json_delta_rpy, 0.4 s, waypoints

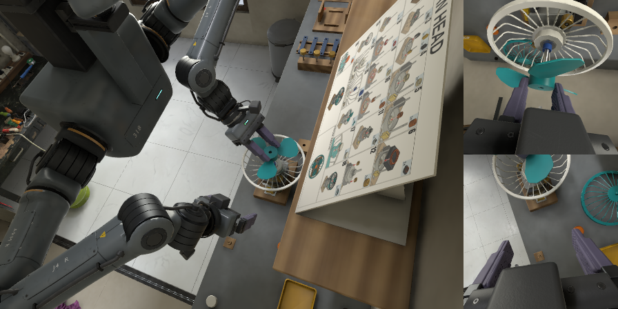R 413 -186 216, 9 49 -87, 99 -17 0, 94. L 443 2 201, 68 -19 -71, 26 97 0, 39. Base. Camera 631 -364 907, -34 40 -85, 91 35 -20

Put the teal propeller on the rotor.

{"right": {"position": {"x": -0.2, "y": 0.2, "z": -0.1}}, "left": {"position": {"x": 1.3, "y": 1.0, "z": -13.6}, "rotation": {"roll": 0.4, "pitch": 0.3, "yaw": 0.0}, "grip": 0.01}, "base": {"forward": 0.0, "left": -0.1, "turn_left": 0.0}}
